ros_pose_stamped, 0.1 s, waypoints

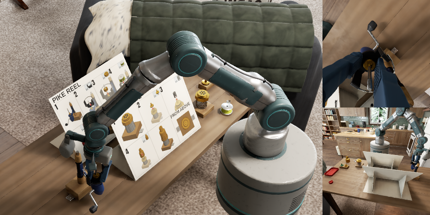R 389 518 146, 10 5 -99, 85 51 11, 31. Base. Camera -522 1134 1410, 52 -55 -66, -70 -71 3
pose: {position: {x: 0.3887, y: 0.5175, z: 0.1458}, orientation: {x: 0.492, y: 0.869, z: 0.046, w: 0.030}}
gripper: {position: 0.0311}
base: {forward: 0.0000, left: 0.0000, turn_left: 0.000}

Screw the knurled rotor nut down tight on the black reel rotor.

pose: {position: {x: 0.3882, y: 0.5200, z: 0.1454}, orientation: {x: 0.416, y: 0.908, z: 0.052, w: 0.023}}
gripper: {position: 0.0151}
